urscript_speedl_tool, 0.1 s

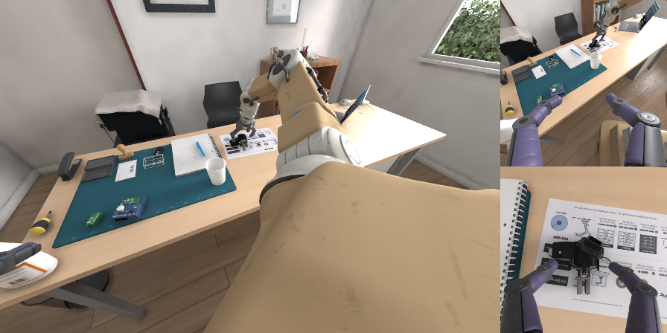R -40 475 750, -18 90 39, 91 0 41, 80, tips 0 -49 146, 0 48 147. L -303 201 83, 16 58 80, 98 1 -20, 67, tips 0 42 146, 0 -42 146. Camera 529, 0 67 74, 100 0 0

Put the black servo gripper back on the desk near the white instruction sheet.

speedl(in_tool([0.035, -0.006, -0.131, 0.00, 0.00, 0.00]), a=5) # right
rq_move(93) # right
set_thumb([0.000, 0.000, 0.000]) # right
set_index([0.000, 0.000, 0.000]) # right
speedl(in_tool([0.000, 0.000, 0.000, 0.00, 0.00, 0.00]), a=5) # left
rq_move(118) # left
set_thumb([0.000, 0.000, 0.000]) # left
set_index([0.000, 0.000, 0.000]) # left
